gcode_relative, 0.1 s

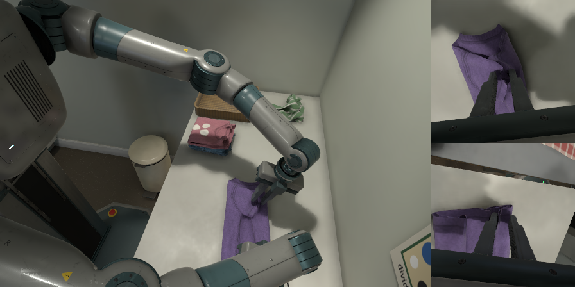R 625 -118 26, -49 0 -87, -87 0 49, 22. L 679 114 38, -31 0 -95, 95 -1 -31, 23. Base. Camera 624 -321 772, -13 66 -74, 98 19 -1

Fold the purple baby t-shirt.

T1 G91 G1 X2.1 Y-0.6 Z6.9 A0.6 B-1.0 C0.8 S27.1
T2 G91 G1 X0.4 Y-0.3 Z7.4 A0.0 B-1.1 C-1.2 S27.3
